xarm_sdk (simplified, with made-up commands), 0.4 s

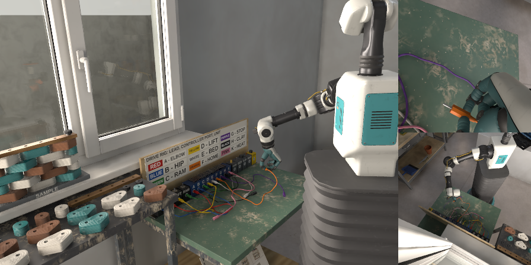R 274 -477 91, 37 19 -91, -80 -43 -42, 0, tips 19 38 105, 18 58 107, 7 45 63, -10 43 56, -22 42 51. Base. Camera 362 1043 783, 15 -94 -30, -99 -14 -4
arm.set_servo_cartesian([274.4, -477.5, 91.4, -155.4, 0.0, -62.0])
arm.set_gripper_position(0)
arm.move_thumb(18.5, 37.7, 105.3)
arm.move_index(18.4, 58.2, 107.3)
arm.move_middle(6.7, 45.1, 62.9)
arm.move_ring(-10.0, 43.2, 55.8)
arm.move_little(-22.0, 42.0, 50.5)
base.move(0.0, 0.0, 0.0)

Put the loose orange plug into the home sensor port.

arm.set_servo_cartesian([275.6, -477.6, 81.8, -155.4, -0.1, -62.0])
arm.move_thumb(20.7, 58.8, 90.8)
arm.move_index(23.4, 36.4, 92.2)
arm.move_middle(6.7, 44.4, 62.7)
arm.move_ring(-10.1, 43.4, 55.6)
arm.move_little(-21.6, 42.0, 50.4)
base.move(-0.1, 0.0, 0.0)
